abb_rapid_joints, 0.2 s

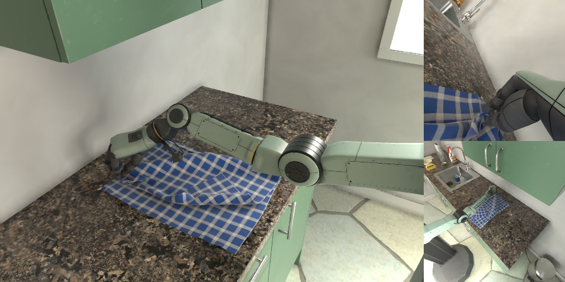R joints -92 67 33 36 -53 -60, -70 887 37, -7 42 -91, -73 60 33, 0, tips 19 47 150, 29 65 152, 5 63 150, -16 58 146. Torso joints 503. Camera -571 223 681, 68 46 -57, 54 -84 -3
MoveAbsJ [-92.4,67.1,33.3,35.8,-52.5,-60.2], vmax, fine, tool0;
g_MoveTo 0.0;
Set_thumb [19.4,47.1,149.8];
Set_index [28.7,65.1,151.5];
Set_middle [4.7,62.5,150.1];
Set_ring [-16.4,58.3,145.8];
Set_torso [502.6];

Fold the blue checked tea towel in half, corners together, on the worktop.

MoveAbsJ [-92.3,67.4,31.4,36.6,-51.3,-61.5], vmax, fine, tool0;
Set_thumb [23.9,84.7,133.0];
Set_index [25.7,42.1,141.5];
Set_middle [5.9,52.2,144.7];
Set_ring [-16.4,59.1,145.8];
